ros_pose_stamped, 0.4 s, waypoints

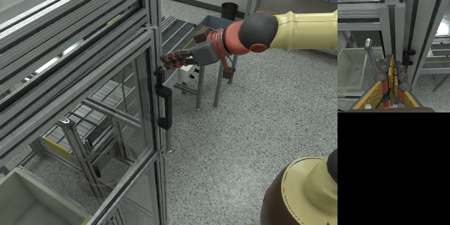R 616 116 1594, 82 0 -58, 0 -100 0, 0. Camera 294 656 2063, 35 -58 -74, -86 -51 -1
pose: {position: {x: 0.6165, y: 0.1156, z: 1.5940}, orientation: {x: 0.888, y: 0.002, z: 0.461, w: 0.000}}
gripper: {position: 0.0000}

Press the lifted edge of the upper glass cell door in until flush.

pose: {position: {x: 0.6483, y: 0.1161, z: 1.5948}, orientation: {x: 0.887, y: 0.003, z: 0.461, w: 0.001}}
